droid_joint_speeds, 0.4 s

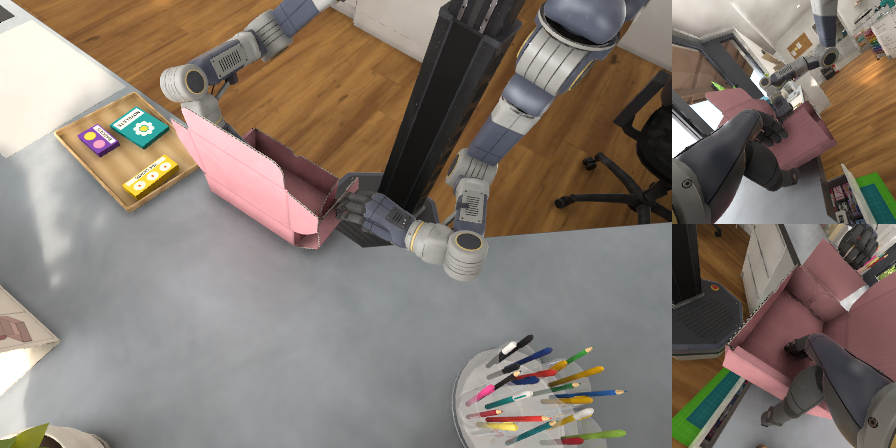R joints 49 43 -61 77 69 -98 -82, 449 -216 773, -1 -10 -99, -14 99 -10, 96, tips 15 -12 123, 21 106 124, 4 107 125, -13 107 121, -28 104 102. L joints -3 11 22 96 72 -107 -79, 394 87 852, 8 -58 -81, -10 80 -59, 50, tips 15 -14 124, 21 -79 125, 4 -80 125, -12 -80 122, -27 -82 109. Torso joints 531. Base. Camera 808 282 1554, -45 -26 -86, -65 75 11

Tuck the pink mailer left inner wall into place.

[0.00, 0.00, 0.00, 0.00, 0.00, 0.00, 0.00, 0.00, 0.000, 0.000, 0.000, 0.000, 0.000, 0.000, 0.000, 0.000, 0.000, 0.000, 0.000, 0.000, 0.000, 0.000, 0.000, -0.14, 0.02, -0.12, 0.12, -0.14, 0.15, 0.19, 0.47, 0.000, 0.000, 0.000, 0.000, 0.000, 0.000, 0.000, 0.000, 0.000, 0.000, 0.000, 0.000, 0.000, 0.000, 0.000, 0.000, 0.000, 0.000, 0.000]
